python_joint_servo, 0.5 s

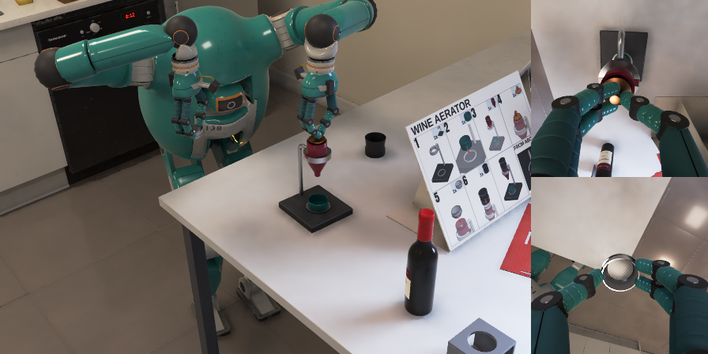R joints 131 78 -71 115 -62 101 -60, 421 -187 239, 0 0 -100, 64 -77 0, 34, tips 0 -26 145, 12 25 146, -12 25 146. L joints 136 45 -83 68 -68 97 151, 580 60 236, 1 -5 -100, -14 99 -6, 0, tips 0 8 145, 12 -8 146, -12 -9 146. Torso joints 378. Base. Camera 1763 -589 979, -77 33 -54, 43 90 -6
right.servo_j([2.283, 1.359, -1.239, 2.003, -1.089, 1.756, -1.043])
right.gripper.move(0.034)
right.move_thumb(0.000, -0.026, 0.145)
right.move_index(0.012, 0.025, 0.146)
right.move_middle(-0.012, 0.025, 0.146)
left.servo_j([2.369, 0.791, -1.448, 1.181, -1.183, 1.687, 2.644])
left.gripper.move(0.000)
left.move_thumb(0.000, 0.008, 0.145)
left.move_index(0.012, -0.008, 0.146)
left.move_middle(-0.012, -0.009, 0.146)
torso.move(0.378)
base.move(0.000, 0.000, 0.000)

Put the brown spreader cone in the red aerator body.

right.gripper.move(0.019)
right.move_thumb(0.000, -0.015, 0.143)
right.move_index(0.012, 0.016, 0.144)
right.move_middle(-0.012, 0.017, 0.144)
left.servo_j([2.364, 0.794, -1.449, 1.193, -1.185, 1.681, 2.650])
left.move_thumb(0.000, 0.004, 0.143)
left.move_index(0.012, -0.004, 0.145)
left.move_middle(-0.012, -0.006, 0.145)
